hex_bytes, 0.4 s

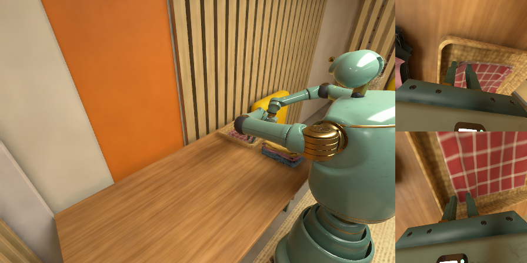R 438 682 1168, -22 97 13, -70 -24 68, 22. L 312 682 1038, -13 97 21, -69 -24 68, 22. Base. Camera 1477, -3 50 87, 100 6 0

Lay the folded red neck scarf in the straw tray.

8067F9727800800800C447F37ED71F8037F981AC33800800800
